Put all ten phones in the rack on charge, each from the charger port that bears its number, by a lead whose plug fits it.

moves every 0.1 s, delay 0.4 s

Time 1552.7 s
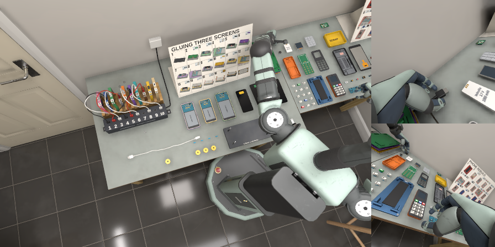C574 R724783372483598501507501600011t512523604i513556605m505536562r492534555e714698289 L638809464553585501497503400013t513479604i513443605m505464563r492466555e584724392

Lt499495500i500506500
Lt499497499i500503499
L500500499t500492497i501508497m500500499r500500499
Lt500487496i502512495m500500497r500500497
Lt501484495i503513495
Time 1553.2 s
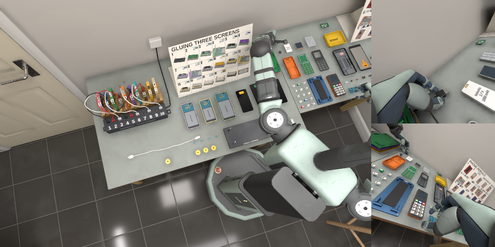C574 R724783372483598501507501600011t512523604i513556605m505536562r492534555e714698289 L638809464553585501497503400007t513476605i513450606m505464563r492466555e584724392

Li502513495m500500497
L500499499m500500497r500500498
Lt500486496i501512495r500500498
Lt500485495i502513495m500500497r500500498
L500498499t501483494i503515494r500500498
L499494498500500501500t501480493i503518493m500500497r500500498
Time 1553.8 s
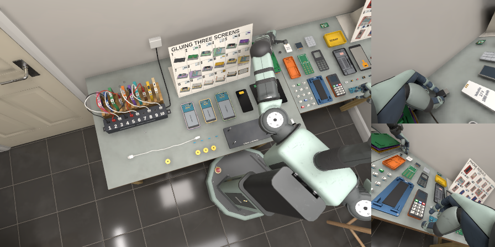C574 R724783372483598500507501600011t512523604i513556605m505536562r492534555e714698289 L638809464553585501497503400005t514475604i513452605m505463559r492466553e584724392

L499489498499500502500t501485495i502513495r500499498
L499481499498500504500t500492498i499507497m500500498r500499498
L500473501498501506500t501497499m500499498
L499467501499501509500r500499499
L498464501500501511500r500499499
L499463500501502512500
